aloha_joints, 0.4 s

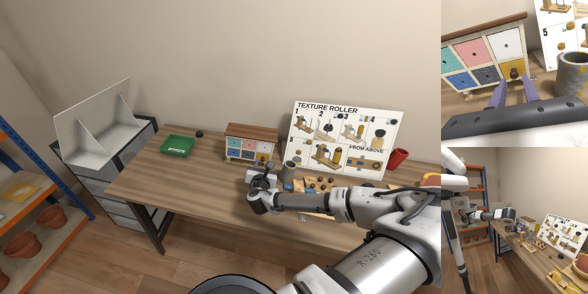R joints 62 103 -128 128 -13 -68 -54, 791 -76 77, 97 -9 -24, -10 -100 0, 33. Torso joints 655. Base. Camera 254 14 615, 75 12 -65, 16 -99 0
[1.075, 1.801, -2.232, 2.238, -0.236, -1.182, -0.948, 0.30, 0.655, 0.000, 0.000, 0.000]

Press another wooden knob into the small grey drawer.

[1.111, 1.915, -2.038, 2.293, 0.426, -1.054, -1.209, 0.30, 0.654, 0.000, 0.000, 0.000]
